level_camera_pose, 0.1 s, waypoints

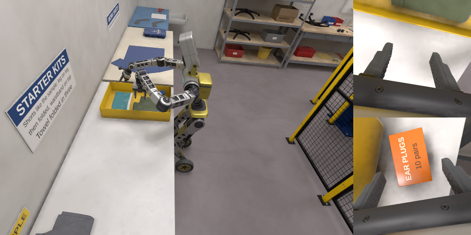R -437 1158 1675, -49 85 -21, -40 0 92, 90. L -181 947 1200, -5 100 0, 100 5 1, 60. Base. Camera 2010, 7 68 73, 99 -11 0
R391789669451585479460500592090 L455737550495600500600505501060 B500500500

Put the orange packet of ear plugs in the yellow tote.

R390791668452585479460500592090 B499500500
